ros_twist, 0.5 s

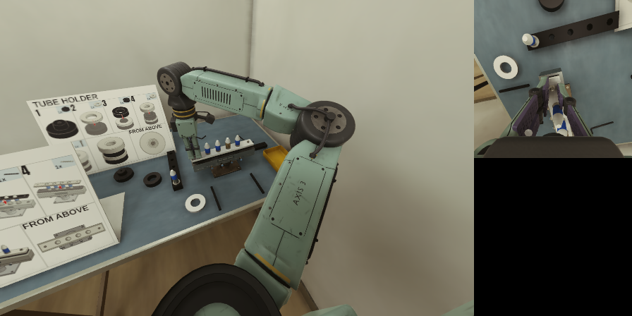R 695 4 121, 0 0 -100, 99 -10 0, 15. Base. Head -16 43. Camera 236 -23 494, 70 -20 -68, -28 -96 0

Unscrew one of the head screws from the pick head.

twist: {linear: {x: -0.003, y: -0.004, z: 0.001}, angular: {x: 0.00, y: 0.00, z: -2.19}}
gripper: {position: 0.015}
cmd_vel: {linear: {x: 0.000, y: 0.000}, angular: {z: 0.000}}
head: {pan: 0.00, tilt: 0.00}
